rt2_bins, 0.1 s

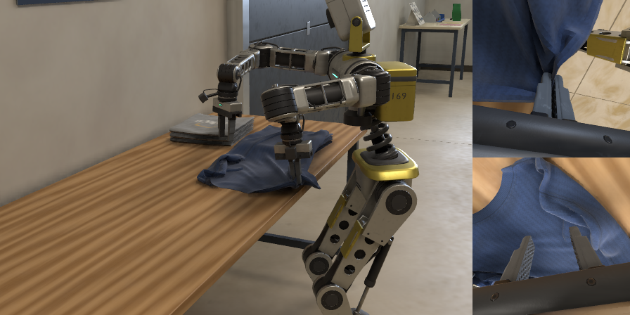R 457 -82 946, 5 -1 -100, 50 -87 3, 48. L 239 80 840, -12 7 -99, -93 35 14, 3. Base. Camera 499 1877 1457, -4 -96 -29, -100 4 -1

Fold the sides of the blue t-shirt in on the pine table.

0 124 125 132 128 130 135 143 128 128 128 128 128 128 243 128 128 128
